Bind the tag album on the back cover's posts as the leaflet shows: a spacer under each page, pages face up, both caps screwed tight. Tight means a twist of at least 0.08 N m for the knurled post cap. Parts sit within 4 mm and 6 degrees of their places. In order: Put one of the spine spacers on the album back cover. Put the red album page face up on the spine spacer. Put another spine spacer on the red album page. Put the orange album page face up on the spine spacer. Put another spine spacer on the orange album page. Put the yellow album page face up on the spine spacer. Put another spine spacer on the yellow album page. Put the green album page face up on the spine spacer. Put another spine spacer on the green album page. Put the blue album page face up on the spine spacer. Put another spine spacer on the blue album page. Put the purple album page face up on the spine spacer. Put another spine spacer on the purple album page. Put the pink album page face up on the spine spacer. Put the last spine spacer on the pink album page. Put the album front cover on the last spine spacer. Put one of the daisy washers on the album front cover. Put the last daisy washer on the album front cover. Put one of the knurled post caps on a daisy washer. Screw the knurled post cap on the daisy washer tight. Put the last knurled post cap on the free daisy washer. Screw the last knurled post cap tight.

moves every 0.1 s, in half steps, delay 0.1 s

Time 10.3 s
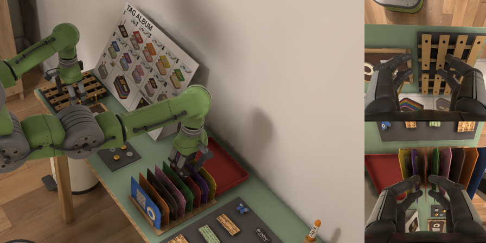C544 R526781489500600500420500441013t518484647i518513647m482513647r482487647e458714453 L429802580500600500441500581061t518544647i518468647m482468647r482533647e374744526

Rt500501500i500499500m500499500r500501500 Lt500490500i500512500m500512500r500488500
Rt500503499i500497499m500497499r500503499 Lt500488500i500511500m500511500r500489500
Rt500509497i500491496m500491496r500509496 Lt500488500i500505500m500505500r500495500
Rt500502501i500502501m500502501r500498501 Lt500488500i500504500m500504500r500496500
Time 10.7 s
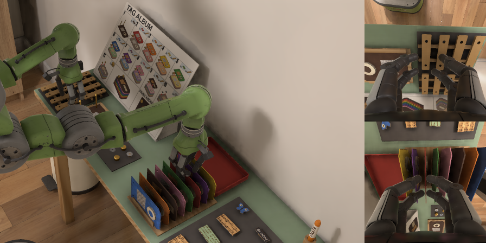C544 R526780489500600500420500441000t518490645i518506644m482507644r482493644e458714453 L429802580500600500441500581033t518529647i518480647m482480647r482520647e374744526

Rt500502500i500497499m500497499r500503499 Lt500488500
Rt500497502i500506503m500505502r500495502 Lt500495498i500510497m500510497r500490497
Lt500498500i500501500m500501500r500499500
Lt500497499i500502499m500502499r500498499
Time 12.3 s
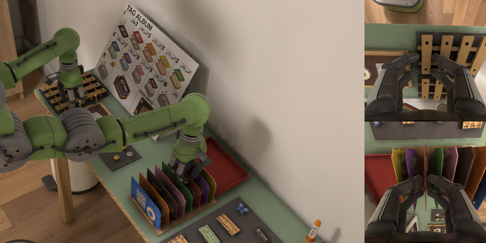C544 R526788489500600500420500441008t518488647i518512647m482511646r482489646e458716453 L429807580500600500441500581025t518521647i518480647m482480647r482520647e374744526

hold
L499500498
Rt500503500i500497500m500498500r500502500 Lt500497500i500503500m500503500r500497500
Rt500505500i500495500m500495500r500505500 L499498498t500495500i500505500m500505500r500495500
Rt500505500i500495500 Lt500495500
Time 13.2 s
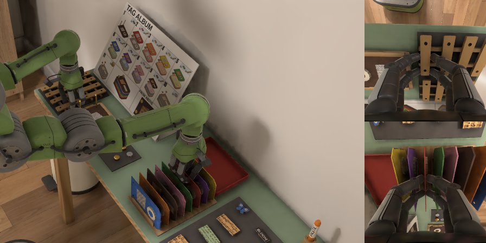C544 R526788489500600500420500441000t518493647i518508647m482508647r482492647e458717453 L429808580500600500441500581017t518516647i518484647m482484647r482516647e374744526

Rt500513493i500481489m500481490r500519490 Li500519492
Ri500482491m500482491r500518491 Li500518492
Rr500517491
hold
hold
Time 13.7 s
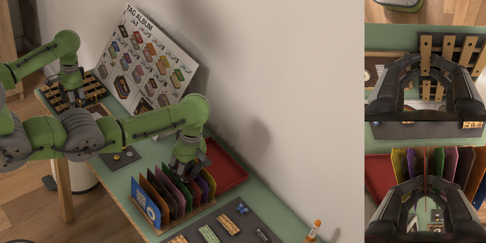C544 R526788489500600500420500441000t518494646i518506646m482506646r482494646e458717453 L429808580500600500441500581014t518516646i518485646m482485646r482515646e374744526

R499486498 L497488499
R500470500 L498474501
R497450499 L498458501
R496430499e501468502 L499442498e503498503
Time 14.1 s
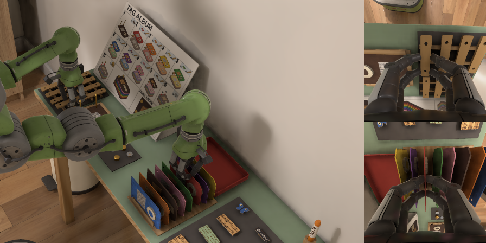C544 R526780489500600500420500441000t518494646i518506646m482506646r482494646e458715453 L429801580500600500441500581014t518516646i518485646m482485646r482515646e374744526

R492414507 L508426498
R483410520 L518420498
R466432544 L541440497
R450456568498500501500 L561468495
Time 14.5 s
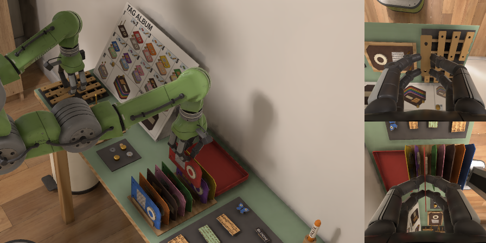C544 R522764494501600501420501441000t518494646i518506646m482506646r482494646e456708455 L434787579500600500441500581014t518516646i518485646m482485646r482515646e378741529

R449480571 L558492496
R455494563 L546504498
R466500544 L526514496
R477498526 L510516497
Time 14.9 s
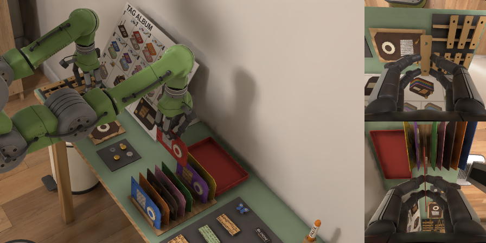C544 R513762508501600499419500441000t518494646i518506646m482506646r482494646e452707460 L444788579499600500441500581014t518516646i518485646m482485646r482515646e385739532

R487496511 L501510497
hold
hold
R499500498
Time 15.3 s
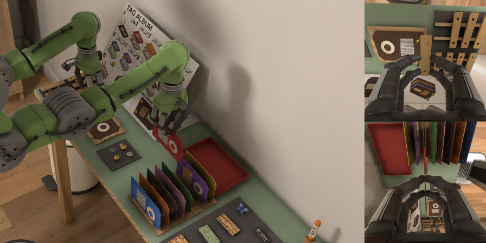C544 R511762510500600500419500441000t518494646i518506646m482506646r482494646e452707461 L445790579500600500441500581014t518516646i518485646m482485646r482515646e385739532

hold
hold
L503502491
L507504483
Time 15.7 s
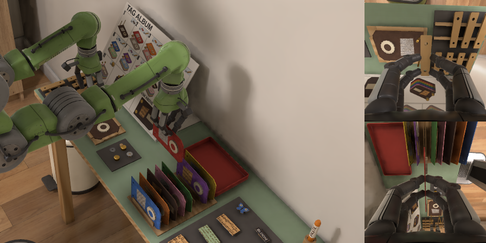C544 R511762510500600500419500441000t518494646i518506646m482506646r482494646e452707461 L445790579500600500441500581014t518516646i518485646m482485646r482515646e385739532

L509506482
L510504484
L507502489
hold
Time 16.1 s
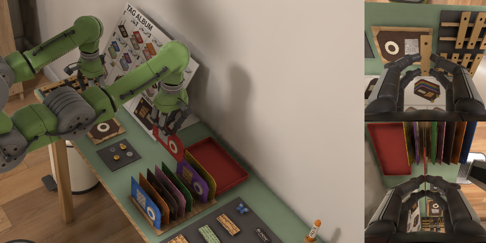C544 R511762510500600500420500441000t518494646i518506646m482506646r482494646e452707461 L448791576500600500441500581014t518516646i518485646m482485646r482515646e385739531

hold
L497498499
hold
L497502499501498497500
L496506499
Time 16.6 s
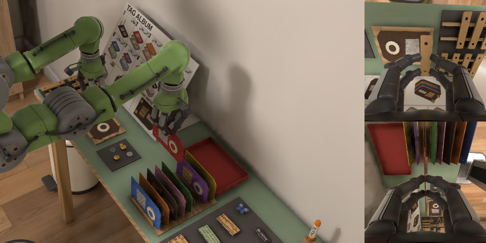C544 R511762510500600500420500441000t518494646i518506646m482506646r482494646e452707461 L448792576501600500440500580014t518516646i518485646m482485646r482515646e385740530

L496508499
L499506498
L499506498
L497508499
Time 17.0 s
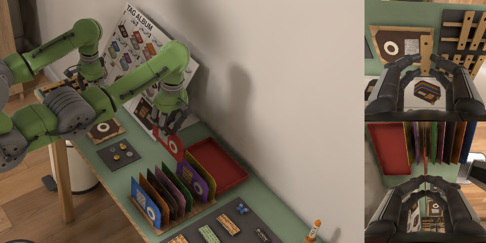C544 R511762510500600500420500441000t518494646i518506646m482506646r482494646e452707461 L447794576501600500440500580014t518516646i518485646m482485646r482515646e385740530

L497508499
L499508498
L499508498
L497506499
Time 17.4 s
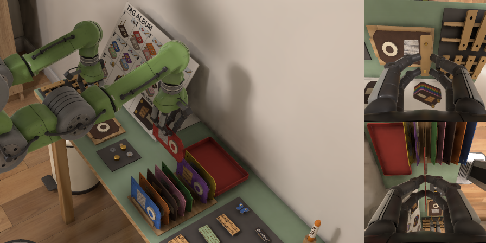C544 R511762510500600500420500441000t518494646i518506646m482506646r482494646e452707461 L447796575501600500440500580014t518516646i518485646m482485646r482515646e384740530

L497502499
hold
L499500498
hold
L499500498
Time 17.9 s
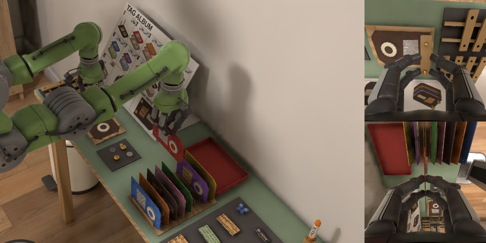C544 R511762510500600500420500441000t518494646i518506646m482506646r482494646e452707461 L447796575501600500440500580014t518516646i518485646m482485646r482515646e384741530

L497510499
L497520499
L497528499
L500532500
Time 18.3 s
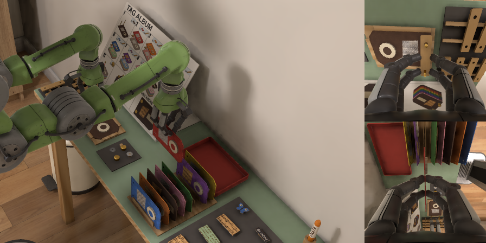C544 R511762510500600500420500441000t518494646i518506646m482506646r482494646e452707461 L447801575501600500440500580014t518516646i518485646m482485646r482515646e384741530

L500530500
L499524498t500490497i500513495m500514495r500486495
L497514497t500497499i500505499m500505499r500495499
Lt500501500i500499500m500499500r500501500
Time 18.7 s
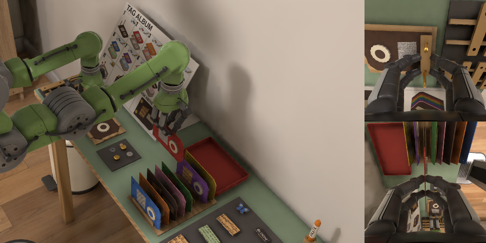C544 R512762510500600500420500441000t518494646i518506646m482506646r482494646e452707461 L447806576500600500440500580015t518516646i518485646m482485646r482516646e384741530

Lt500501500i500499500m500499500r500501500
Lt500502499i500498499m500498499r500502499
Lt500502500i500498500m500498500r500502500
Lt500504500i500496500m500496500r500504500
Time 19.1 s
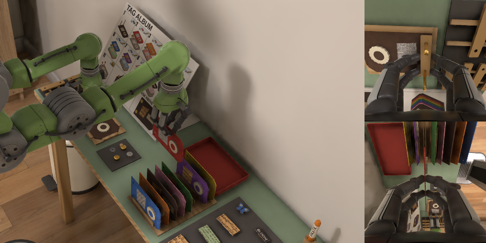C544 R511762510500600500420500441000t518494646i518506646m482506646r482494646e452707461 L447806575501600500440500580021t518519646i518482646m482482646r482518646e384742530

Lt500503500r500503500
Li500497500m500497500r500503500
Lt500501500i500498500m500498500
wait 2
L497486497501500497500t500506500i500494500m500494500r500506500
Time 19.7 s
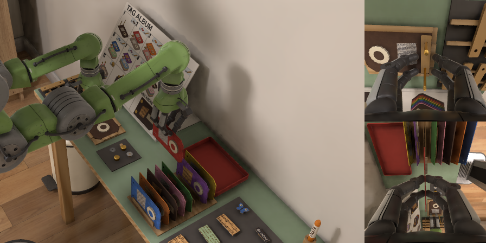C544 R511762510500600500420500441000t518494646i518506646m482506646r482494646e452707461 L447806575501600500440500580027t518522646i518478646m482478646r482522646e384742530

L494472495505500494500t500512500i500488500m500488500r500512500
L489452493506500492500t500517500i500484500m500484500r500517500
L486436488509500489500t500518500i500482500m500482500r500518500
L489432478510500486500t500518500i500481500m500481500r500519500
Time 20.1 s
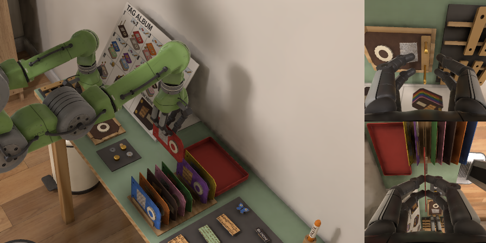C544 R512762510500600500420500441000t518494646i518506646m482506646r482494646e452707461 L446798575506600504440500580053t518535646i518466646m482466646r482534646e379743526

L495438470510502484500t500518500i500481500m500481500r500519500
L503458470512504479500t500517500i500481500m500481500r500519500
R498500501 L509476468515506474500t500517500i500481500m500481500r500519500
R488500508499502503500 L511482461516506470500t500519500i500481500m500481500r500519500
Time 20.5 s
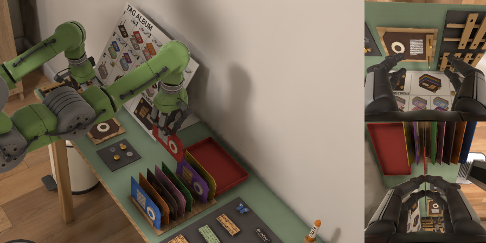C544 R511762510500600500419500441000t518494646i518506646m482506646r482494646e452707461 L447787568523596515442501582104t518560647i518440647m482440647r482560647e369744518

R476500516496506508500 L513480456518506469500t500517498i500481497m500482497r500518497
R459504530492508515500 L515480453518508469500t500517494i500482494m500483494r500517494
R443506545490510520500 L515480453518508469500t500513493i500483491m500483491r500517491
R430506558486514523500 L515482453518506469500t500512492
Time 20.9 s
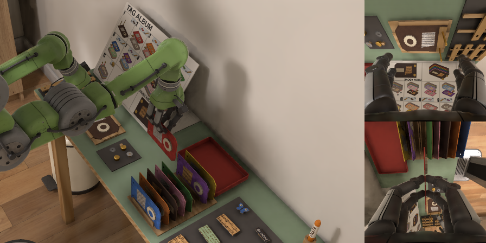C544 R503763516490599494417488446000t518494646i518506646m482506646r482494646e453705467 L451782558544586525447502585126t518582642i518418642m482419642r482582642e355745510

R423508562485516526500 L515480453517506467500t500506496
R430506556485514526500 L515482453517508467500t500504498
R441504546487514525500 L515482455517508467500t500501499m500499499r500501499
R448502542491512519500 L517480453518508469500
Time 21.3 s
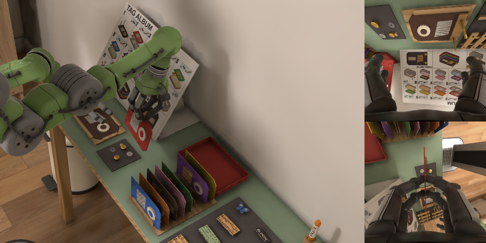C544 R487765528470594484416466458000t518494646i518506646m482506646r482494646e456699479 L455778549564569533452502588126t518589637i518411638m482411638r482589638e341744508

R449500539494508514500 L517482453518508469500
R444494541 L517482453517508467500
R442490542501502502500 L513482456516506470500
R451490532 L509486463513506475500
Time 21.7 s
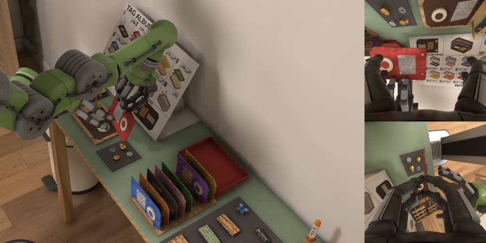C544 R477765536463591483417459462000t518494646i518506646m482506646r482494646e453698486 L459773541577551537456501590126t518589637i518411637m482411637r482589637e333742512

R469492520 L508490472509506482500
R486496509 L505496484505502490500
hold
L501500497
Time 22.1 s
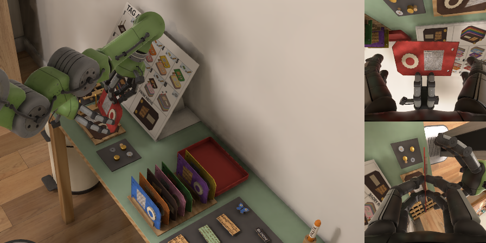C544 R471764541463591483417459463000t518494646i518506646m482506646r482494646e452698487 L461772536583540538459500591126t518589637i518411637m482411637r482589637e332742515

hold
hold
hold
hold
R499498496
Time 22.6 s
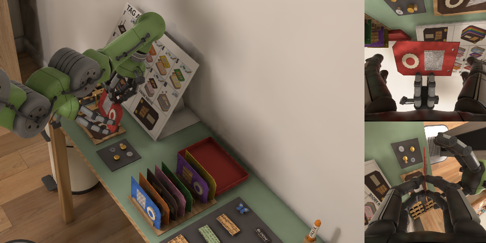C544 R471763541463591483417459463000t518494646i518506646m482506646r482494646e452698487 L461772536583540538459500591126t518589637i518411637m482411637r482589637e332742514

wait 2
R499498496
hold
L504500499
L511502503
L521506506499500498500
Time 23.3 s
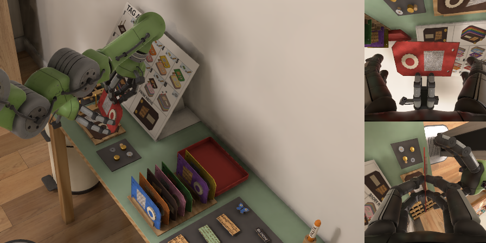C544 R471763540463591483417459463000t518494646i518506646m482506646r482494646e452698487 L462772536583540538459500591126t518589637i518411637m482411637r482589637e333742514

L528510508
L528512510
L523510507
L514506504
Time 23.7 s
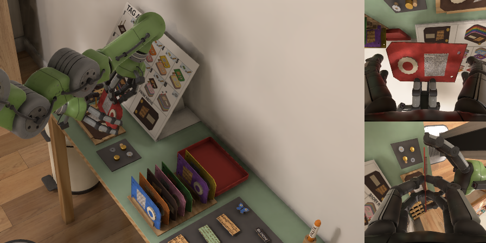C544 R471763540463591483417459463000t518494646i518506646m482506646r482494646e452698487 L468775539584540538459501591126t518589637i518411637m482411637r482589637e339744513

hold
L499498498
Lt500498502i500505504m500504503r500496503
Lt500492506i500511507m500509506r500490506
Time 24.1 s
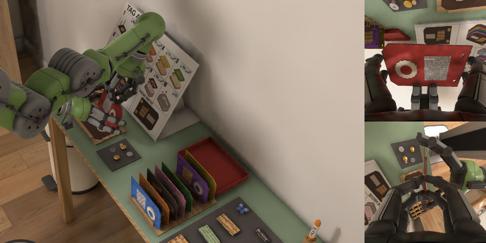C544 R471763540463591483417459463000t518494646i518506646m482506646r482494646e452698487 L469775539584540538459501591126t518589637i518411637m482411637r482589637e339744513

Lt500489508i500513508m500513508r500487508
Lt500489507i500509505m500506504r500497502
Lt500500499i500507503m500504502r500496502
Lt500497500i500512505m500510504r500490504
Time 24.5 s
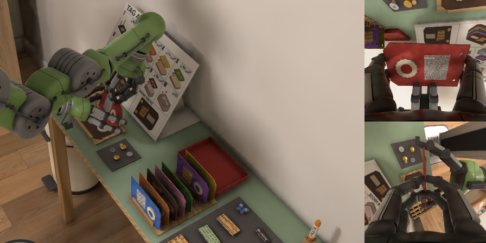C544 R471763540463591483417459463000t518494646i518506646m482506646r482494646e452698487 L469775539584540538459501591126t518583642i518417642m482416641r482585641e339744513

hold
Lt500495502i500510504m500508503
hold
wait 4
L501500496
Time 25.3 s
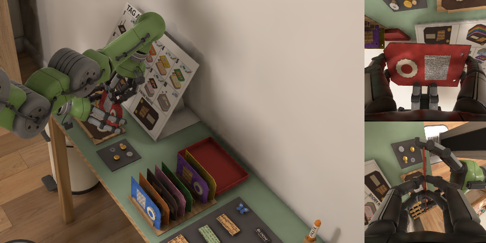C544 R471763540463591483417459462000t518494646i518506646m482506646r482494646e452698487 L469775539584540538459501591126t518583641i518418642m482418641r482584641e339744513

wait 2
L499498498
Rt500509496i500487494m500486493r500513494
Rt500503499i500495498m500495498r500505498
Rt500499500i500501500m500501500r500499500
Rt500499500i500501500m500501500r500499500
Rt500498500i500502500m500502500r500498500
Rt500498500i500502500m500502500r500498500
